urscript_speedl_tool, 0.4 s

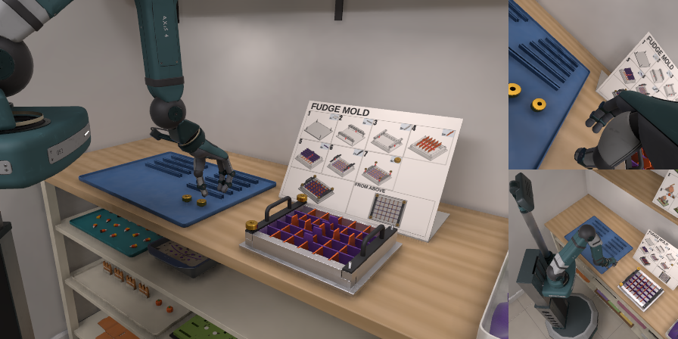R -100 368 922, 3 100 -4, 76 0 65, 36, tips 15 21 124, 23 72 126, 6 72 125. Base. Camera 1309, 0 33 95, 100 0 0

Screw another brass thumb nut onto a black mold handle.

speedl(in_tool([0.227, 0.020, 0.025, -0.01, 0.08, -0.43]), a=5)
rq_move(164)
set_thumb([0.000, 0.000, 0.000])
set_index([0.000, 0.000, 0.000])
set_middle([0.000, 0.000, 0.000])
set_base([0.000, 0.000, 0.000])
